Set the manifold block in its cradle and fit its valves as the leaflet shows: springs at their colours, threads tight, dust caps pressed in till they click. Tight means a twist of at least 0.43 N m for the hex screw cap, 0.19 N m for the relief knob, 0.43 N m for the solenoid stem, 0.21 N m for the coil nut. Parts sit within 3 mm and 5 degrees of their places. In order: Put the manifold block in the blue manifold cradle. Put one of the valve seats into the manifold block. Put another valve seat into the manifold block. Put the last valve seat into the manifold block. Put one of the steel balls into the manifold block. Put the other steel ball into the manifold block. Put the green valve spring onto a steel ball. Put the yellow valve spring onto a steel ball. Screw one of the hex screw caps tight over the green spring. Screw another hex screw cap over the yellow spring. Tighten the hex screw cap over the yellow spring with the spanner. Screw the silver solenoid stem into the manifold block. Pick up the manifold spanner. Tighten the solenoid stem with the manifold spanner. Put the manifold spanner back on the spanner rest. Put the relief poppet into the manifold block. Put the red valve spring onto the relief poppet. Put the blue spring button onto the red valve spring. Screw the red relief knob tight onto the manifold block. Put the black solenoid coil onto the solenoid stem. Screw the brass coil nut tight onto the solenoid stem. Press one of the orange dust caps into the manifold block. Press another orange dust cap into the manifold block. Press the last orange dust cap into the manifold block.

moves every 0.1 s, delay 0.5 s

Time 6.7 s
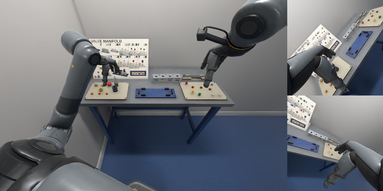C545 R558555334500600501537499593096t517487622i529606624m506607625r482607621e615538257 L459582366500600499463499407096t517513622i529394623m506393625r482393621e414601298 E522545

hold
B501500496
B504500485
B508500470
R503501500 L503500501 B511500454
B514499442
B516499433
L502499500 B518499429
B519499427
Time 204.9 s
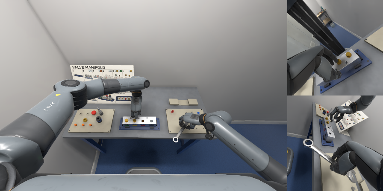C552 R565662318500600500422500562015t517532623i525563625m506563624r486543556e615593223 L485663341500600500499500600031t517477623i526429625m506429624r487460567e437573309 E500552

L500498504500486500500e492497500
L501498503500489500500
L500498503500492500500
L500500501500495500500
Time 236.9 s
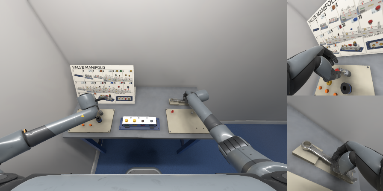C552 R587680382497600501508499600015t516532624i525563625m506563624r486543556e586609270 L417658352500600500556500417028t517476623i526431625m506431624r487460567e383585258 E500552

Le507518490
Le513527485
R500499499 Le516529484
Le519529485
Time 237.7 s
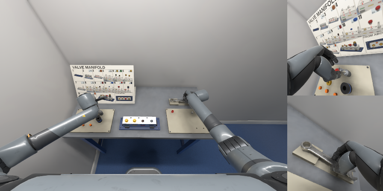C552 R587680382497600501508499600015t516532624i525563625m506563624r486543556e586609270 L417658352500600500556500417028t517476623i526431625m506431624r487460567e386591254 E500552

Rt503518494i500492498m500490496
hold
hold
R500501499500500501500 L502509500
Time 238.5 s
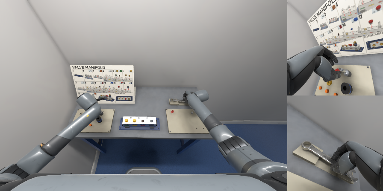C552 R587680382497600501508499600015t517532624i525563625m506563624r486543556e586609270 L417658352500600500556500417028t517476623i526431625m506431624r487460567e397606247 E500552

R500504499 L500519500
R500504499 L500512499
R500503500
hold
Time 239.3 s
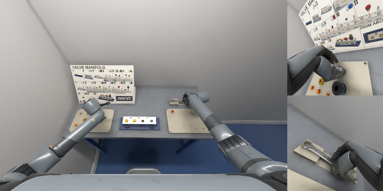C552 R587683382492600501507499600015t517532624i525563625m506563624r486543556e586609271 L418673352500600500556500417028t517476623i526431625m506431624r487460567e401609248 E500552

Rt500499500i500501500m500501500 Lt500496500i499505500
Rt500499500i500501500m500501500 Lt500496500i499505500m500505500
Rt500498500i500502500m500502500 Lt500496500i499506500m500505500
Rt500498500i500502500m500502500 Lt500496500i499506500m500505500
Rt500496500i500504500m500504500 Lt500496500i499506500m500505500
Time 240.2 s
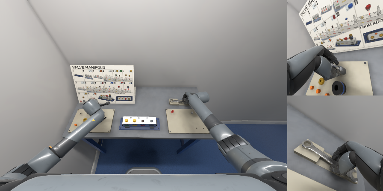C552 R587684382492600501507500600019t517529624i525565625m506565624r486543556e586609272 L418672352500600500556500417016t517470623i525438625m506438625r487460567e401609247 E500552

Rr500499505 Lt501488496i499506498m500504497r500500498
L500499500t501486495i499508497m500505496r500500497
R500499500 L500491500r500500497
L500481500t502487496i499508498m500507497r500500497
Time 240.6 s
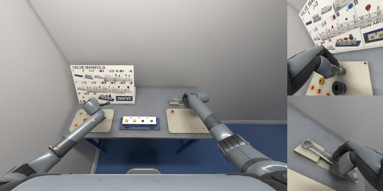C552 R587684382492600501507500600026t517526624i525569625m506568624r487542559e585609272 L418672352500600500556500417006t517467624i524445625m506443625r487460567e401609248 E500552

Rr500500501 L500476499i499507498r500500497
R500499499 L502474497t502487496i499508497m500508497r500500497e492494499
L512474490t502484495m500509496r500500497e494496496
L523475481t502482493i499509496m500510495e498500491
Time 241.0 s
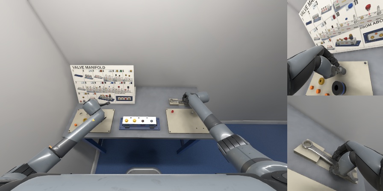C552 R587684382492600501507500600026t517526624i525568625m506568624r487540566e585609272 L418672352500600500556500417003t517465623i524447625m506443624r487460564e401609247 E500552

R500500500500499499500 L533481472t503481493r500499498e503504486
R500500500500498497500 L540487467r500499498e507507486
R500500501500498496500 L545491467500499500500e511510489
R499500501500499496500 L547493472e516513496
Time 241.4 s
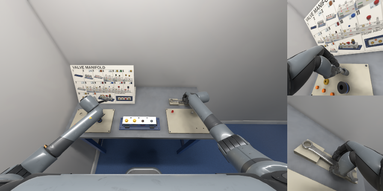C552 R587683382492600501507500600026t517526624i525568625m506568624r487540567e586609272 L418662351500600500556500417002t517465623i524448625m506444625r487460561e398607247 E500552

R499500501500499497500 L551495479499498500500r500499499e523515505
R499500501499499497500 L553497487499497500500e529517513
L556498494500496500500e535517519
L556500498500496500500e539516522
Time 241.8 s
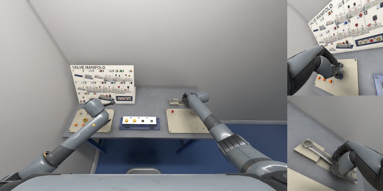C552 R587683382495600501505499600026t517526624i525568625m506568624r487540567e586609272 L433654339500600500557501418002t517464623i524447625m506444625r487459558e399608242 E500552

L556500500499496499500e541513523
L556500500499496499500e543511523
L556499500500496500500e544507522
L555499500500496500500e545504520
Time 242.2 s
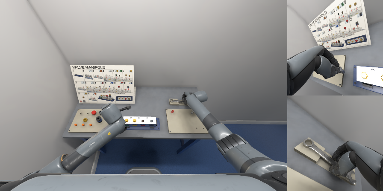C552 R587683382500600500504500600026t517526624i525568625m506568624r487540567e585609272 L455652331500600501560501420001t517464623i524447625m506444625r487458557e408614243 E500552

L555499500500496499500e546500518
L555500499500496499500e547497516
L552500499500496500500e544493516
L547501500500496500500e534490521
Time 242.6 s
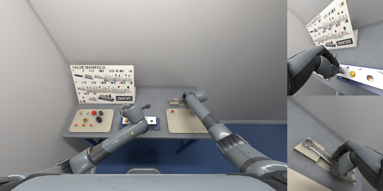C552 R587683382500600500504500600026t517526624i525568625m506568624r487540567e585609272 L476652331500600500564500423001t517464623i524448625m506444625r487458557e426620252 E500552

L532506500e518490521
L516510500500499499500e505493515
L504509500e499497507
L499505500
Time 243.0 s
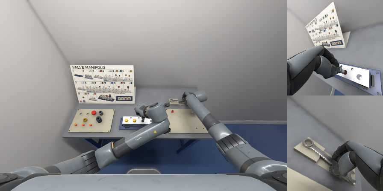C552 R587683382500600500504500600026t517526624i525568625m506568624r487540567e585609272 L503652331500600500569500428001t517464623i524448625m506444625r487458557e446621260 E500552

L499502499
hold
L501500500
hold
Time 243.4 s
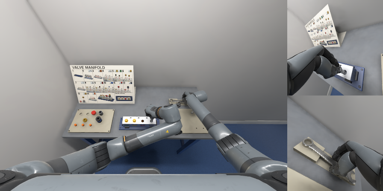C552 R587684382500600500504500600026t517526624i525568625m506568624r487540567e584609272 L515655331499600500572501430001t517464623i524448625m506444625r487458557e455617268 E500552

hold
hold
hold
hold
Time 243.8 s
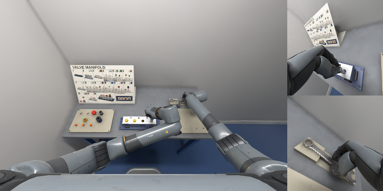C552 R587683382500600500504500600026t517526624i525568625m506568624r487540567e585609273 L515656331500600500572500430001t517464623i524448625m506444625r487458557e455617269 E500552

L499502500
L499505501
L499505501
L500504500
L500505500
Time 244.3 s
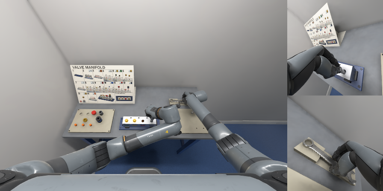C552 R587683382500600500504500600026t517526624i525568625m506568624r487540567e585609273 L515656331500600500572500430001t517464623i524448625m506444625r487458557e455617269 E500552

L500506500
L500507500
L500507500
L499507500
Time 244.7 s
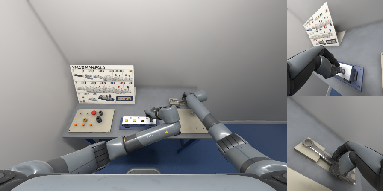C552 R587683382500600500504500600026t517526624i525568625m506568624r487540567e585609273 L515658331500600500572500430001t517464623i524448625m506444625r487458557e455617268 E500552

L500506500
L500506499
L500506499
L500507500
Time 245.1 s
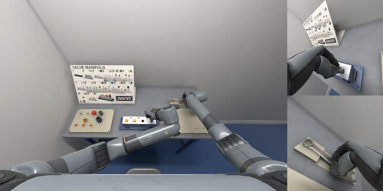C552 R587683382500600500504500600026t517526624i525568625m506568624r487540567e585609273 L515661331500600500572500430001t517464623i524448625m506444625r487458557e455617268 E500552

L500506500
L500503500
hold
R500500500
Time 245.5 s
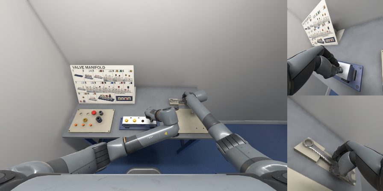C552 R587683382500600500504500600026t517526624i525568625m506568624r487540567e585609272 L515664331500600500572500430001t517464623i524448625m506444625r487458557e455617267 E500552

hold
hold
L499501499t501484494i499507497r500499500
L499499498500504500500t501485495i500506498m500509496
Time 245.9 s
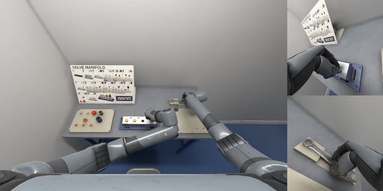C552 R587683382500600500504500600026t517526624i525568625m506568624r487540567e585609273 L515666332500600501572500430001t517464623i524448625m506444624r487458557e455617267 E500552

L499499498500522500500t501486495
L499500498500542500500t501487496e451499508
L498500498500553500500
L498500499500555500500t500488496
L498500499500555501500m500508496e444479518
L498500499500555501500i500506498
L497500500499555500500
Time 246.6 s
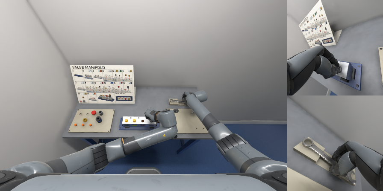C552 R587684382500600500504500600026t517526624i525568625m506568624r487540567e584609272 L515666331500600500562500421002t517464623i524447625m506444625r486457557e450618267 E500552

L497500500499555500500e465457533
L497501500499554500500
L498501500499552500500
L498500501499542500500e504441545
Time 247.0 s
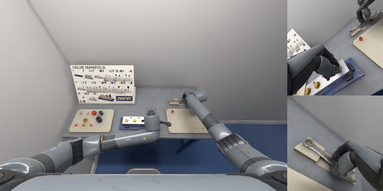C552 R587683382500600500504500600026t517526624i525568625m506568624r487540567e585609273 L515666331500600501497501400002t518464623i524447625m506444625r486457557e427613274 E500552

L498500501500532500500
L498501501500527500500t500489496
L497501502500526500500e522464524
L497501503500527501500e519486513
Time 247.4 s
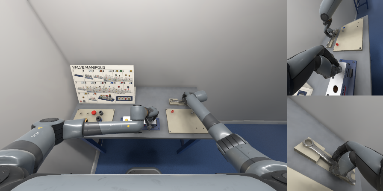C552 R587683382500600500504500600026t517526624i525568625m506568624r487540567e585609273 L515666330499600500425500434002t518464623i524447625m506444625r486457557e413595288 E500552

L498501503500529501500e514511502
L498500502499530501500e511525495
L498500502499532500500
L498501503500541500500
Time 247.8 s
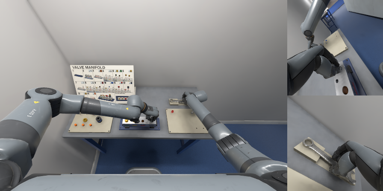C552 R587683382500600500504500600026t517526624i525568625m506568624r487540567e585609273 L514666330500600500400500491002t517464623i524447625m506444624r486457557e417573304 E500552

L499501502500550501500
L499501502500554501500
L500501502500555501500e560500503
L500501502500555501500
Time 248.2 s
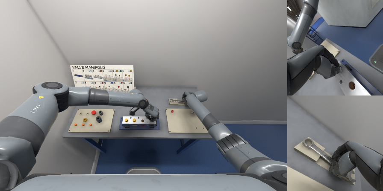C551 R587683382500600500504500600026t517526624i525568625m506568624r487540567e585609273 L513666331500600500405500533002t518464623i524446625m506444625r486457557e423574306 E500552

L500501501500555501500
L501501500500555501500e550496491
L501500500501555501500
L501500500501555501500t499488497
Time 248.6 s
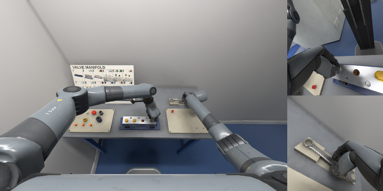C551 R587683382500600500504500600026t517526624i525568625m506568624r487540567e585609273 L513666331500600500439500580002t518464623i524446625m506444625r486457557e440579308 E500552

L502501499500550501500
L501500499500531501500e506503497
L501500498
hold
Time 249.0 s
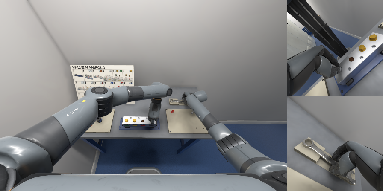C552 R587683382500600500504500600026t517526624i525568625m506568624r487540567e585609273 L513666331501600500526500597002t517465623i524447625m506444624r486457557e463578306 E500552

hold
L501499498t499492497i500504498m500505497
L501497498t500498499i500501499m500502499
Lt500501500i500499500m500499500
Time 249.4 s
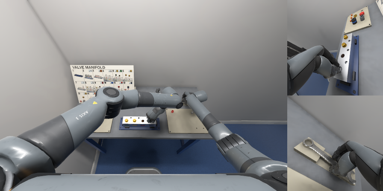C552 R587683382500600500504500600026t517526624i525568625m506568624r487540567e585609273 L513666332500600500580500560002t517465624i524447625m506444624r486457557e469577304 E500552

Lt500501500i500499500m500499500
Lt500502500i500498500m500498500
L500499499500497500500t500502500i500498500m500498500
L500499499500478500500t500506500i501492500m500494500r500501502
L499500500500458500500t499506500i501488499m500493500r500501505
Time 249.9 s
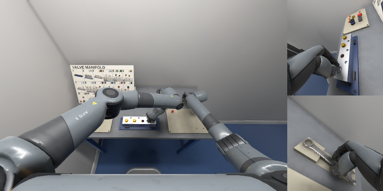C552 R587683382500600500504500600026t517526624i525568625m506568624r487540567e585609272 L514666332500600500581500559003t517465623i524447625m506444624r486457557e469578304 E500552

L498501501500448500500t499504500i501491499r500501505e481505504
L498501501500446499500t499500500i500497500r500501505
L498500500500446499500r500501505
L498499500499447499500r500501504e450505504
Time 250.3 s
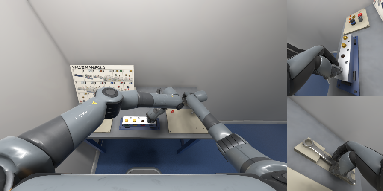C552 R587683382500600500504500600026t517526624i525568625m506568624r487540567e585609273 L514665331500600500580500560009t518468624i524443625m506442625r486457557e469577304 E500552

L498499499499447499500t500499500
L499500499500446499500
L500500499500446499500e442504491
L500500499500447499500
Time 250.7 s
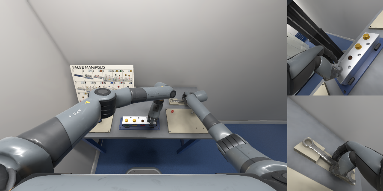C552 R587683382500600500504500600026t517526624i525568625m506568624r487540567e585609272 L513665331500600501522500598022t517473624i525433624m506435625r487458562e461580305 E500552

L499500498500449499500
L500500498500452499500
L501500498500455499500e469516476
L502500497501456499500
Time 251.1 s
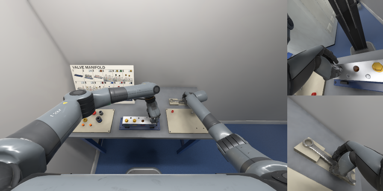C552 R587683382500600500504500600026t517526624i525568625m506568624r487540567e585609272 L513665331499600500445499584021t516472624i525434625m506435625r487459566e438583305 E500552

L502500497501456499500e485540459
L502499498501454499500
L502500499501450499500
L502499499502447500500
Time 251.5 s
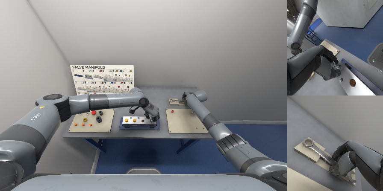C552 R587683382500600500504500600026t517526624i525568625m506568624r487540567e585609272 L513665331499600500403499523020t516472624i525434625m506435625r487459566e419583300 E500552

L502499499502446500500
L502500500502446501500e544534463
L501500500501446501500
L501499501501446501500e551515486
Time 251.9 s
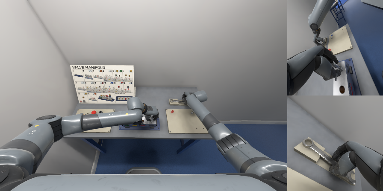C552 R587684382500600500504500600026t517526624i525568625m506568624r487540567e585609273 L514666331499600498410499457020t516472624i525434625m506435625r487459566e413599284 E500552

L501500500501446501500
L502499500501446501500e559501496
L502499499500451501500e549494507
L502498499501471502500
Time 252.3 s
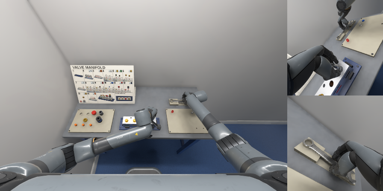C551 R587683382500600500504500600026t517526624i525568625m506568624r487540567e585609273 L514666331501600499467499406020t516472624i525434625m506435625r487459566e426617265 E500552

L500499500501490502500
L499499500
hold
hold
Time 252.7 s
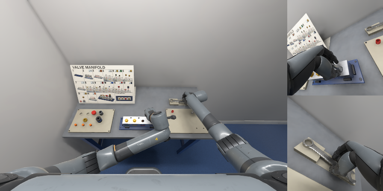C552 R587683382500600500504500600026t517526624i525568625m506568624r487540567e585609272 L514666331501600499545499411020t516472624i525434625m506435625r487459566e449621260 E500552

hold
hold
L501500500
hold
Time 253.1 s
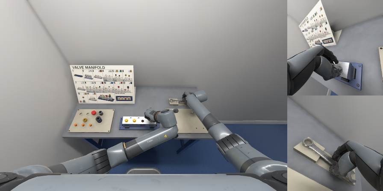C552 R587684382500600500504500600026t517526624i525568625m506568624r487540567e584609272 L514665331500600500567500426020t516472624i525434625m506435625r487459566e456619262 E500552

hold
L500501500t500496500i500504500m500503500e497499504
L500503500t500494500i499505500m500505500e496499506
Li499506500m500505500e497499504
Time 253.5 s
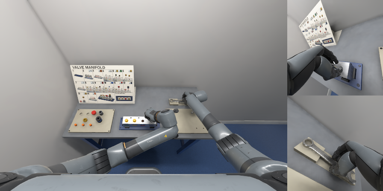C552 R587683382500600500504500600026t517526624i525568625m506568624r487540567e585609273 L515665331500600500566501425020t516472624i525434625m506435625r487459566e456619262 E500552

Lt500495500i499506500m500505500
L500500500t500498500i500502500m500501500
Lt501494498i500502499m500502499r500500499
Lt501490496i500504498m500504498r500500497
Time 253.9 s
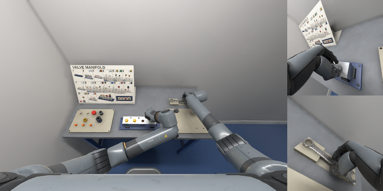C552 R587683382500600500504500600026t517526624i525568625m506568624r487540567e585609273 L515665331500600500566501425020t516472624i525435625m506435625r487459566e456619263 E500552

Lt501491497m500503498
Lm500503499r500500497
L500499500500503499500t501492498r500500497
L500499500500522500500e471500508
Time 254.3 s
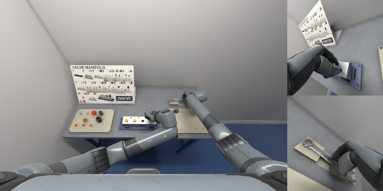C552 R587683382500600500504500600026t517526624i525568625m506568624r487540567e585609272 L515666331500600500566501425007t516466624i524442625m506441625r487459566e455619264 E500552

L499500500500542500500m500503499r500500497
L499500500500552500500
L499500500500554500500t500491497i500503499m500504498r500499497
L499500501500555500500t500489497i500504499m500504498
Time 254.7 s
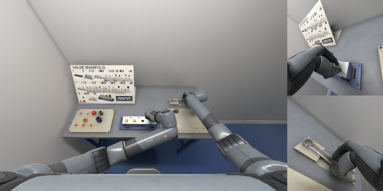C552 R587683382500600500504500600026t517526624i525568625m506568624r487540567e585609273 L515666331499600500566501425004t517464623i524443624m506442624r487459563e455619264 E500552

L499500501500555500500t500489496r500499498
L499500501499554500500m500504498r500499499
L499500501499554499500t499489496r500499499e465458538
L499500501499552499500
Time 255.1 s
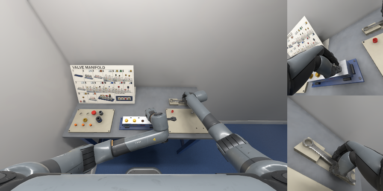C552 R587683382500600500504500600026t517526624i525568625m506568624r487540567e585609273 L515666331500600500521500402004t518463623i524443624m506443624r487459559e438618267 E500552

L499500501499550499500
L500500502500544500500
L500500502500537500500
L499500502499533500500
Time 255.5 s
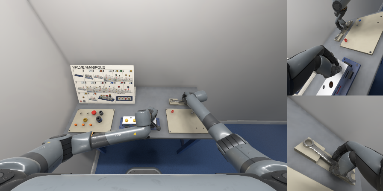C551 R587683382500600500504500600026t517526624i525568625m506568624r487540567e585609273 L515666330499600500444499417003t518463623i524444624m506443624r487458557e418609276 E500552

L499500503499533500500
L500500503500534500500e522495511
L500500502500536500500
L501500501499541500500
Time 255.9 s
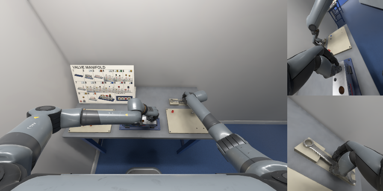C552 R587683382500600500504500600026t517526624i525568625m506568624r487540567e585609272 L514667330499600500403500475003t517463623i524444624m506443624r486457556e413586295 E500552

L501500501499547500500
L501500501499552500500
L502500501500554501500
L502500500500554501500e561499501
